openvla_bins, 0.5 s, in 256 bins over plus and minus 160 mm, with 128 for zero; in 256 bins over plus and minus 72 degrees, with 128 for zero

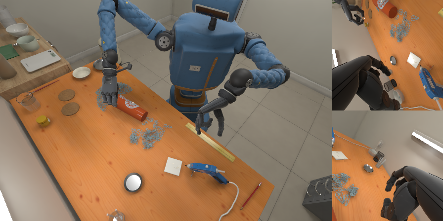R -250 -32 765, -4 80 60, 3 60 -80, 6, tips 17 31 108, 25 62 109, 6 44 75, -13 41 67. L 162 82 596, 0 100 6, 95 2 -31, 40, tips 17 -8 124, 27 -84 125, 6 -44 75, -13 -40 67. Camera 789, 5 -59 -81

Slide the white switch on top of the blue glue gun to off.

done
